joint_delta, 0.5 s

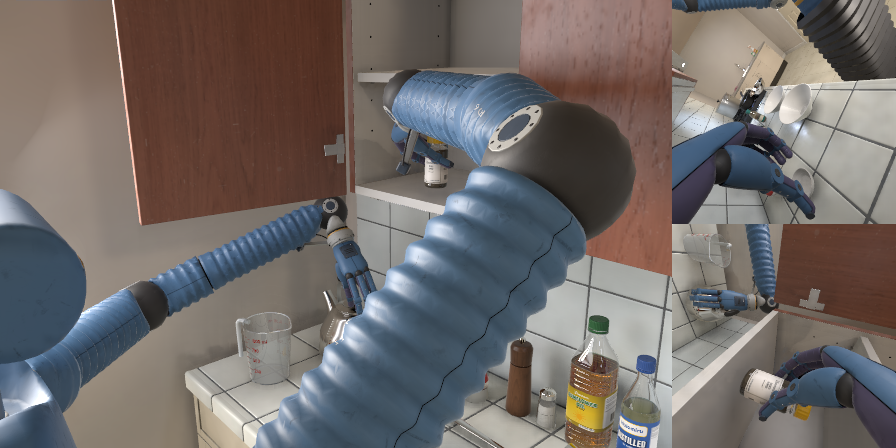R joints 136 13 -109 83 -85 34 158, 816 178 584, 83 -3 -56, 6 100 4, 40, tips 19 24 145, 26 80 144, 6 78 145, -10 102 138. L joints 77 50 -55 74 113 -98 -83, 799 418 207, 15 -9 -98, 31 95 -4, 61, tips 15 -4 143, 23 -79 142, 6 -79 142, -11 -80 137. Torso joints 405. Camera -30 -595 783, 59 76 -27, 79 -61 -3

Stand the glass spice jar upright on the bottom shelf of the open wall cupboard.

R482476478450479472500485t499506499i499493499m500492498r500500500 L500500500501500500501499t500500500i500500500m500500500r500501500
